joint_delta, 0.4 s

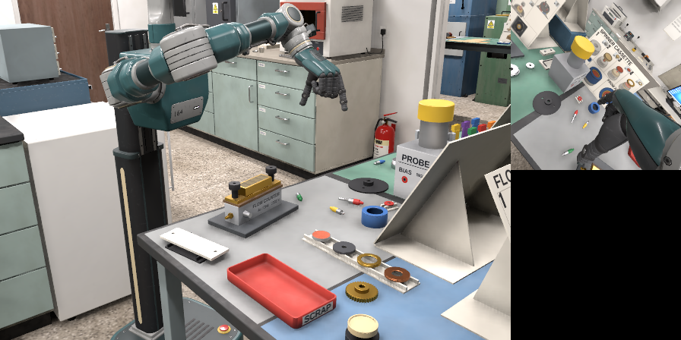R joints 108 18 -85 103 -107 93 -96, 516 78 248, 0 0 -100, 100 0 0, 71, tips 15 -12 123, 15 104 124, 6 43 75, -10 40 67, -21 38 61. Torso joints 655. Base. Camera 1084 -1032 524, -54 77 -34, 82 57 -2

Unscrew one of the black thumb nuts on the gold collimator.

R494526481555494552618475t500515502i500479502m500500500r500500500l501500498
